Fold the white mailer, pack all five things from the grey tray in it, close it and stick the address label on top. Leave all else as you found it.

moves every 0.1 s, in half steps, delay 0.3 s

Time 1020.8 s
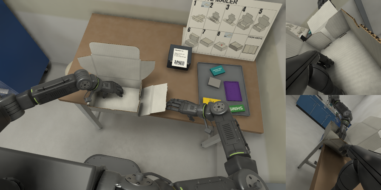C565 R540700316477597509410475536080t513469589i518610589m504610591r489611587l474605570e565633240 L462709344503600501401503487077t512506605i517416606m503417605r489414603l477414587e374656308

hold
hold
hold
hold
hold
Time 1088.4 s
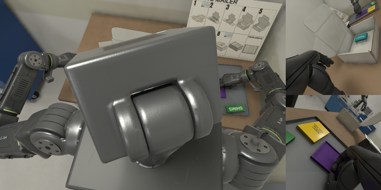C565 R609711356493600500401493508000t515528590i517543590m505536561r492534555l482533549e613635296 L427674362514598511420518443080t513507604i517414605m504413605r489414603l477414587e386642274

R500500497t501506498m500500497r500500498l500500498
Ri501494497r500500498l500500498
Rm500500497r500500498
hold
Rt501507497m500500498r500500498l500501498
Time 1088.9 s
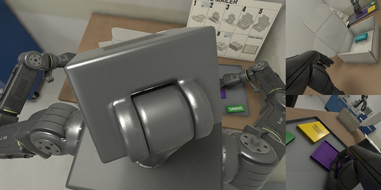C565 R608711356493600500401493508000t515530590i518542590m505537557r492534551l482533546e613635296 L427674362514598511420518443080t513507604i517414605m504413605r489414603l477414587e386642274

hold
R501498498
R498492499m500501499r500501499l500501499
R498486499
R498480499
R500476497
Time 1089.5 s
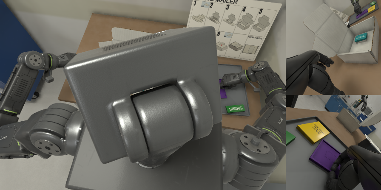C565 R608711356493600500400493507000t514530590i516542591m505537554r492534548l482534543e613635296 L427674362514598511420518443080t513507604i517414605m504413605r489414603l477414587e386642274

R501474498r499501499
R501470498
R501460498
R500446497
R498434496
